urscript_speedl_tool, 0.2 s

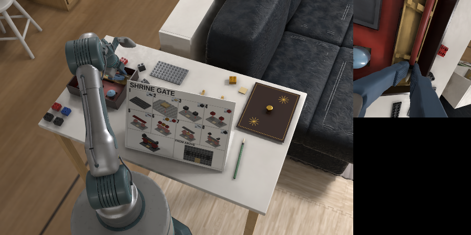R -344 1327 1162, 14 94 31, 40 -34 85, 9. Base. Camera 1376, -6 82 56, 100 7 0

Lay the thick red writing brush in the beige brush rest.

speedl(in_tool([0.005, 0.002, -0.005, 0.00, 0.00, 0.00]), a=5)
rq_move(186)
set_base([0.000, 0.000, 0.00])
